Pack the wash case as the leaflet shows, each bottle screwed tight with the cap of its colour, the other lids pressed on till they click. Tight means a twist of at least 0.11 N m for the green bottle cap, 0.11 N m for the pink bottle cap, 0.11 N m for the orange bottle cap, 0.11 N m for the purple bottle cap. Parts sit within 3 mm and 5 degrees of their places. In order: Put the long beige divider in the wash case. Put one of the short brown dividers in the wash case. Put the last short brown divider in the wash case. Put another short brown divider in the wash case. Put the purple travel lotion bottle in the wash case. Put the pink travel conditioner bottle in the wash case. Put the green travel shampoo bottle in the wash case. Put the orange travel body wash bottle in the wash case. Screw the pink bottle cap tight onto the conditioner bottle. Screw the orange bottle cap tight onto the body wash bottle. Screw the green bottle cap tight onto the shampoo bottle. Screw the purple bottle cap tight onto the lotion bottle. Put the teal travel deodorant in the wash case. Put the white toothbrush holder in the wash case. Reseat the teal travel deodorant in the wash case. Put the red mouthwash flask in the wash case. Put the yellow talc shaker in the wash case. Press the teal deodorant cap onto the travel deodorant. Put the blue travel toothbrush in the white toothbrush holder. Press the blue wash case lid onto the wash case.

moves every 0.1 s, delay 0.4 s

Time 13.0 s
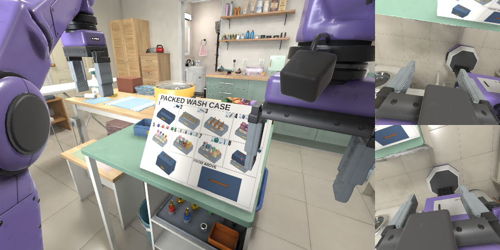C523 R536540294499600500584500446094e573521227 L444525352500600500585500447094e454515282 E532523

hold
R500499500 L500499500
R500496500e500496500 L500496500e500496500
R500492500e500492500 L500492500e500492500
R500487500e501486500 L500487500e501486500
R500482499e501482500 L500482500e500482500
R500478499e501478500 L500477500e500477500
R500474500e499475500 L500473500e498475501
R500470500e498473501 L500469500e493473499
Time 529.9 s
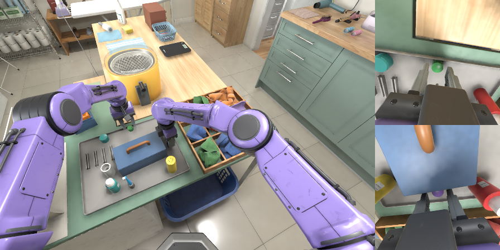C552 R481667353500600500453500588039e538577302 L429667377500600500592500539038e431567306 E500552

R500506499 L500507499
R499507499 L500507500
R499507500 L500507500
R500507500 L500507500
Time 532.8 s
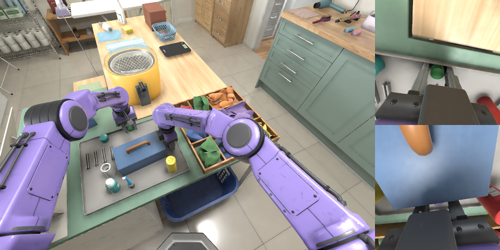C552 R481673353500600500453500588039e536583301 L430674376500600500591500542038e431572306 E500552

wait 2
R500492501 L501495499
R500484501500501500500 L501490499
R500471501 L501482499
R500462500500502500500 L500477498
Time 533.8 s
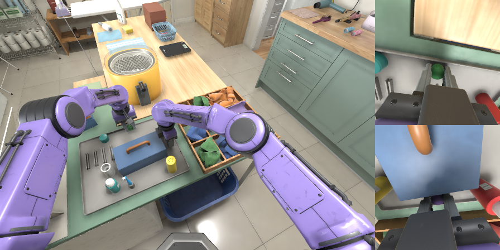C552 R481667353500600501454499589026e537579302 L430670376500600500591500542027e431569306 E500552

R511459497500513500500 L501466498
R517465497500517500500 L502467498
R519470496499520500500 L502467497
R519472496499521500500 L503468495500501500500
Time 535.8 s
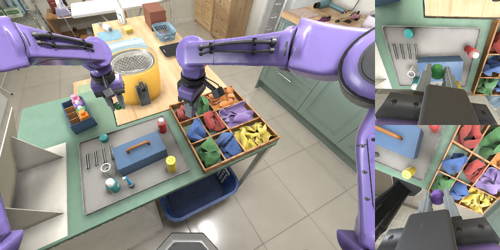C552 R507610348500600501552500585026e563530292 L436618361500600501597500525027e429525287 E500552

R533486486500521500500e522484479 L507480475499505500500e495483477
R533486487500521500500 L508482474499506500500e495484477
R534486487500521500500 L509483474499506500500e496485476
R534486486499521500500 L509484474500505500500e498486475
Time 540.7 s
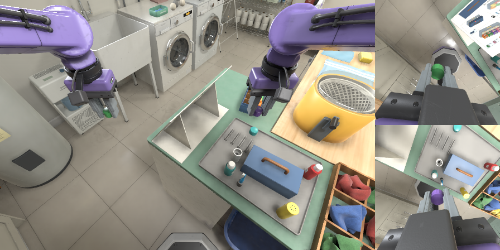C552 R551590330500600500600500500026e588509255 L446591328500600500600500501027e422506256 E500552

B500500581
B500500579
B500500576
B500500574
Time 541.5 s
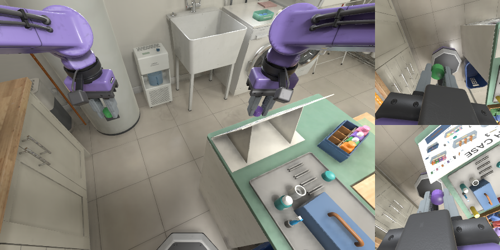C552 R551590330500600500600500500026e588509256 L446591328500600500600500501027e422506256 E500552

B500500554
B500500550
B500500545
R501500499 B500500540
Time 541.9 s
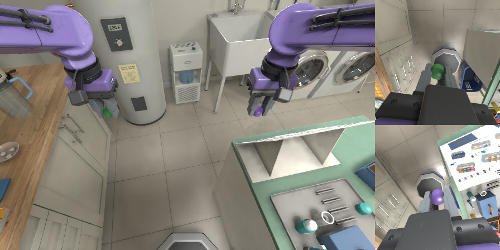C552 R551590330501600500600499500026e588509257 L446591328500600500600500501027e422506255 E500552

B500500535
L501499500 B500500529
B500500524
B500500519
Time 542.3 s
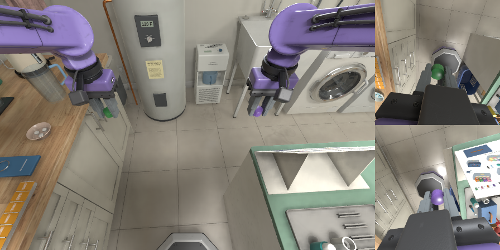C552 R551590330501600500600499500026e588509257 L446591328500600500600500501027e422506255 E500552

L501500501500501500500 B500500513
R501500500 B500500507
B501500503
B505500500
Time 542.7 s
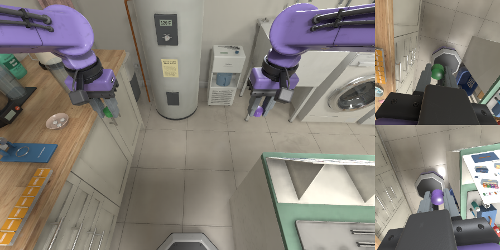C552 R552590329500600500600500500026e587509258 L446591329500600500600500501027e422506255 E500552

B513500499
B521500499
B528500500
B535500500
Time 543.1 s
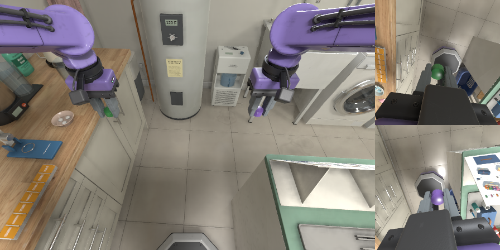C552 R552590330500600500600500500026e587509258 L447591329500600501600500501027e421506254 E500552

B542500500
B548500501
B554500501
B559500501
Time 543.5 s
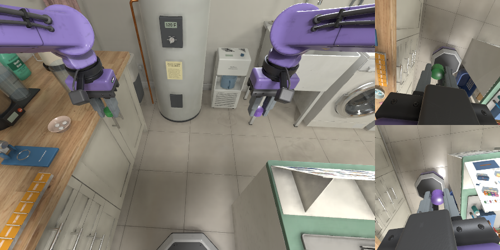C552 R552590330500600500600500500026e587509257 L447591329500600501600500501027e421506253 E500552

B563500500
B567500500
B570500500
B572500501
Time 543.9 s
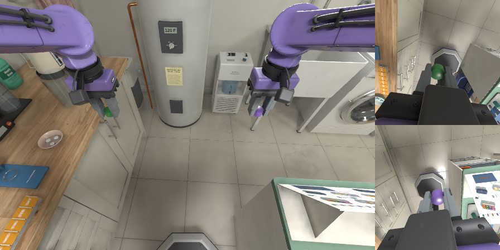C552 R552590330500600500600500500026e587509256 L447591329500600501600500501027e421506252 E500552

B573500501
B574500501
B574500500
B572500500
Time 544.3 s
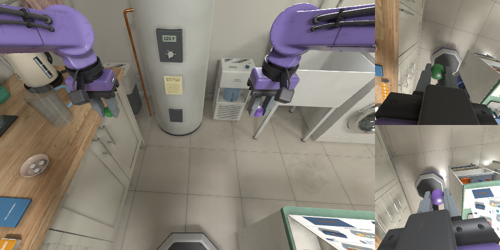C552 R552590330500600500600500500026e587509254 L447591329500600501600500501027e421506251 E500552

B570500501
B567500501
B564500501
B559500500
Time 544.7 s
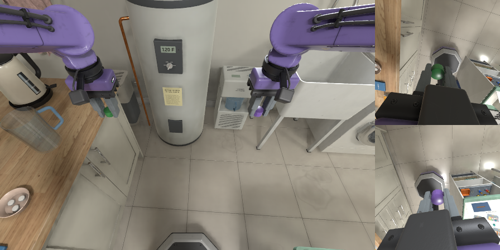C552 R552590329500600500600500500026e587509254 L447591329500600500600500501027e421506250 E500552

B554500500
B548500500
B542500501
B536500500
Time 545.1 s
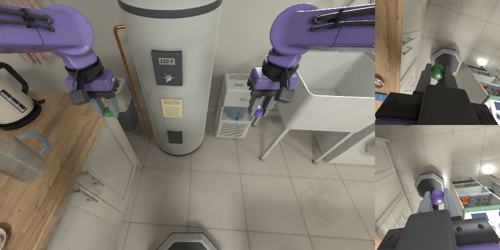C552 R552590329500600500600500500026e587509255 L447591329500600500600500501027e421506251 E500552

B529500500
B521500500
B513500500
B506500500
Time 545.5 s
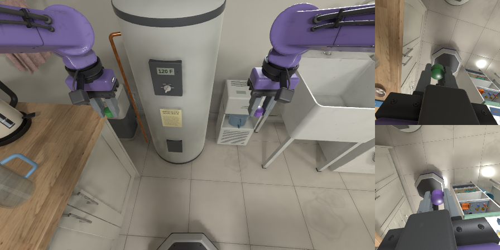C552 R552590329500600500600500500026e587509256 L447591329500600500600500501027e421506252 E500552

B503500497
B504500492
B507500485
B511500478
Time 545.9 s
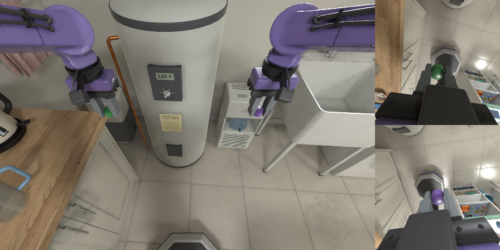C552 R552590329500600499600500500026e587509257 L447591329500600500600500501027e421506253 E500552

B515500471
R501501501 L502501502 B519500465
B521499459
R501500500 B524499453
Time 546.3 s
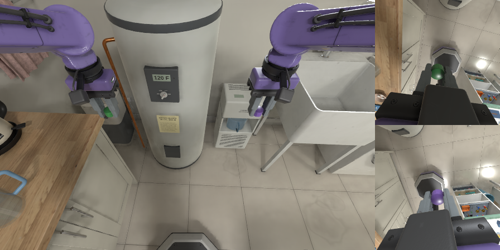C552 R552590330501600500600499500026e587509259 L447591329500600501600500501027e421506254 E500552

R502500500 B527499448
B530499444
B533498438
L501500501 B535498433
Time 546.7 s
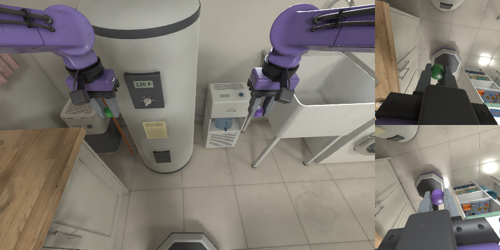C552 R552590329501600500600499500026e587509258 L447591329500600500600500501027e421506252 E500552

B537498429
B539497426
B541497422
B543497420
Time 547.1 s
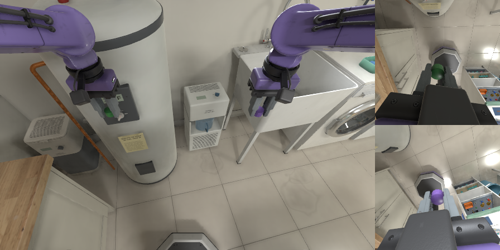C552 R552590329501600500600499500026e587509258 L447591329500600501600500501027e421506251 E500552

R501500500 B544497418
R501500500 B545496415
B545496414
R502500499 L502499500 B546496415
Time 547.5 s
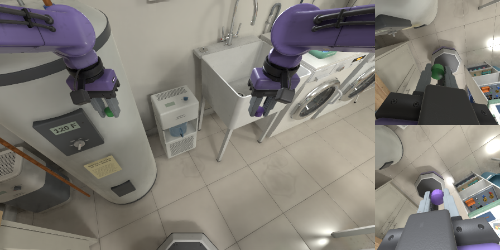C552 R552590329500600500600500500026e586509258 L447591329500600500600500501027e421506250 E500552

B546496415
B546496414
B545496415
B545496416
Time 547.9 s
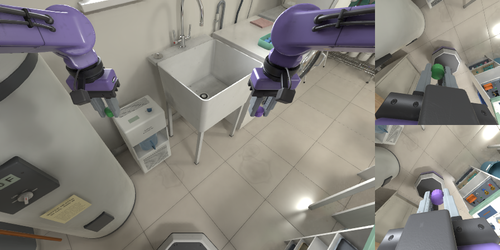C552 R552590329500600500600500500026e586509258 L447591329500600500600500501027e421506249 E500552

B544496418
B543496420
B541496423
B539497426
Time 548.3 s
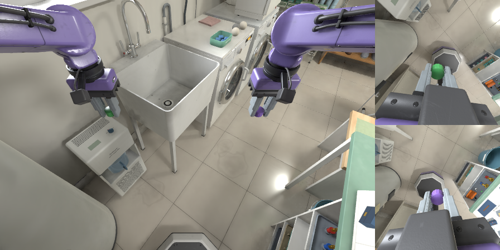C552 R552590329500600500600500500026e587509258 L447591329500600500600500501027e421506249 E500552

B538497431
B536497434
L500500499 B533497437
R500500500 L500500499 B530497443
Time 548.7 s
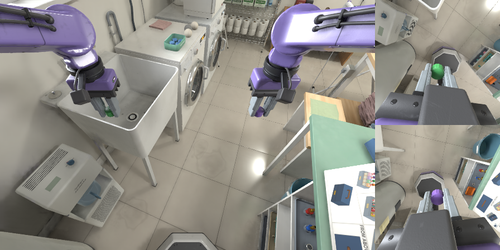C552 R552590329500600500600500500026e586509258 L447591329500600500600500501027e421506250 E500552

B528498449
B526498455
B522498460
L499500499 B519498465
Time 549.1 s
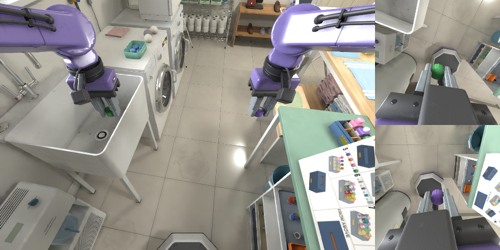C552 R552590329500600500600500500026e587509258 L447591329500600500600500501027e421506251 E500552

B516499472
B512499478
R499499499 B509499483
R498499499 L498499498 B505499488
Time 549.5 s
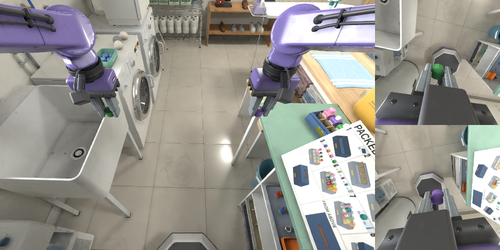C552 R552590329500600500600500500026e587509258 L447591329500600500600500501027e421506252 E500552

B503499494
B505499497
B514499498
B524499500
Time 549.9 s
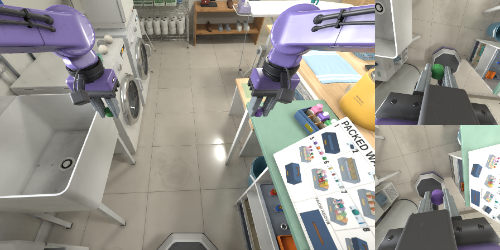C552 R552590329500600500600500500026e587509258 L447591329500600500600500501027e421506253 E500552

B534499505
B543500509
B551500510
B558501509
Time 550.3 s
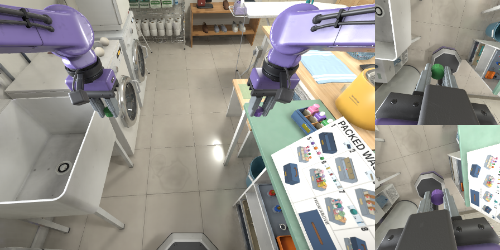C551 R552590330501600501600499500026e587509259 L447590329500600501600500501027e421506254 E500552

B563501508
B567501506
B569501505
B570501505
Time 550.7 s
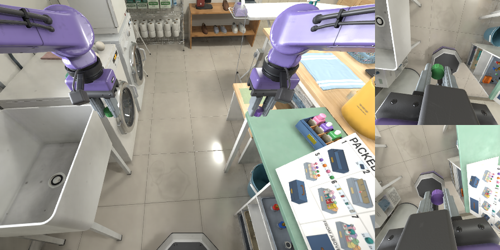C552 R552590330500600500600500500026e587509255 L447591329500600501600500501027e421506251 E500552

B569502504
B566502503
B562502502
B557502500
